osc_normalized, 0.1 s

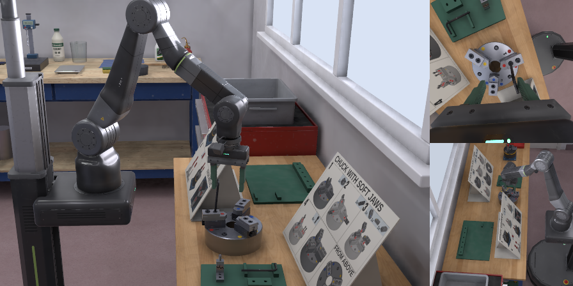R 468 -244 174, 0 0 -100, -95 32 0, 70. Base. Camera 332 -1647 805, 6 94 -33, 100 -6 1

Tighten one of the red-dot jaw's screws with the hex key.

[-0.027, 0.005, 0.001, 0.000, 0.000, 0.000, -0.27, 0.000, 0.000, 0.000]
